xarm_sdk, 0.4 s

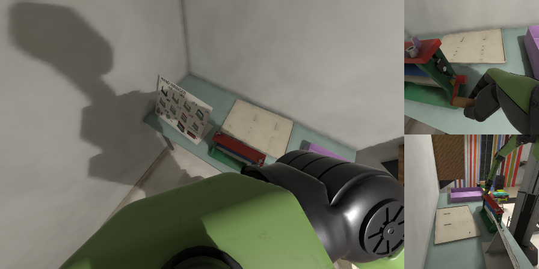R 113 -382 78, 31 61 -73, 63 -70 -32, 8, tips 15 28 124, 16 59 125, 7 43 71, -10 41 64. Base. Camera 109 -18 870, 42 -13 -90, -29 -96 0
arm.set_servo_cartesian([113.1, -382.0, 78.5, -156.4, -37.2, 27.3])
arm.set_gripper_position(74)
arm.move_thumb(14.8, 28.1, 124.4)
arm.move_index(15.8, 59.4, 125.2)
arm.move_middle(6.7, 43.4, 71.3)
arm.move_ring(-9.9, 40.7, 63.6)
base.move(0.0, 0.0, 0.0)

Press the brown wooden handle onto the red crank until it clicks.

arm.set_servo_cartesian([122.8, -391.8, 53.7, -162.7, -38.2, 31.2])
arm.set_gripper_position(0)
arm.move_thumb(16.8, 44.1, 120.4)
arm.move_index(17.8, 47.4, 121.2)
arm.move_middle(6.8, 43.5, 66.5)
arm.move_ring(-9.9, 40.7, 58.8)
